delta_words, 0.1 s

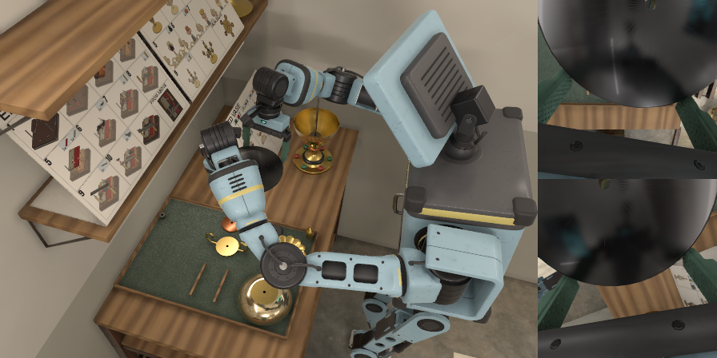R -21 866 899, -9 98 -17, -87 0 48, 110. L -98 868 759, 10 98 17, 87 0 -49, 110. Base. Camera 1274, -1 74 67, 100 1 0

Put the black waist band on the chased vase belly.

R left 2 up 1 near 6 tipnear 1 cw 1 tipleft 1 close 1 L right 5 up 1 away 7 tipaway 1 cw 1 tipright 1 close 1 B501496486
